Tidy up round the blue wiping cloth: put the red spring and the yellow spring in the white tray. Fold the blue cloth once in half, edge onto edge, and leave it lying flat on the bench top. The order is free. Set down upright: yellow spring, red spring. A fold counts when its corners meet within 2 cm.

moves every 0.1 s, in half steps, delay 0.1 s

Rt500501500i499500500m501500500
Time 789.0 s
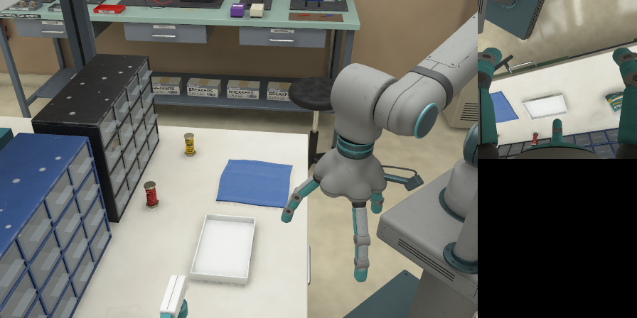C535 R548648405501600500421501439185t500394679i591553679m409553679e637557460

R492502514t500504501i494497502m506497502
R479504532501500503500t500516505i479488507m521488507
R466508554t500504500i497498500m503498500
R456508574502500504500t500502499i500500498m500500498
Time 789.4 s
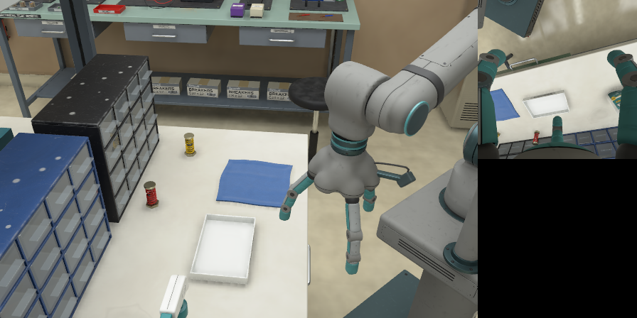C535 R545649410500600500421500439169t500404682i580547683m420547683e637557461

R449510586502500504500t500503497i501500496m499500496
R444512590501500505500t500507498i496497497m504497497
R444512590503500506500t500510499i493496499m507496499
R446510587504500505500t500510499i492495499m508495499
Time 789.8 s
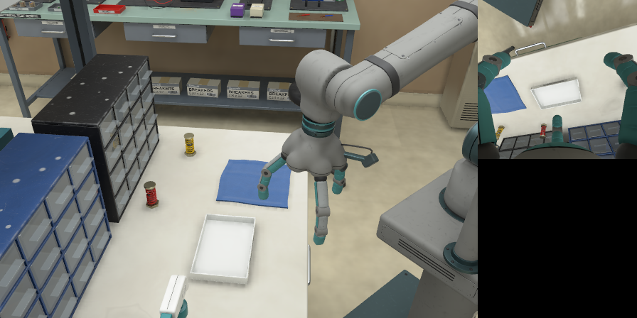C535 R533652429498600500421498439163t500409679i579545679m421545679e634557462

R446512587504500505500t500508500i490495500m510495500
R443516592503500506500t500506500i490494500m510494500
R443514592503500506500t500505500i489494500m510494500
R446512591503502506500t500506500i490494500m510494500
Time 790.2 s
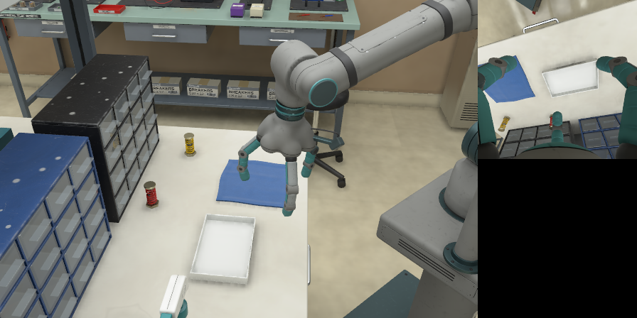C535 R521655450494600502421497438140t500418679i568539679m432539679e628558463

R444510588505502508500t500507500i490494500m510494500
R441510584506500506500t500508500i490494500m510494500
R443512585504500505500t500508500i490494500m510494500
R444514588503500506500t500509500i490494500m510494500
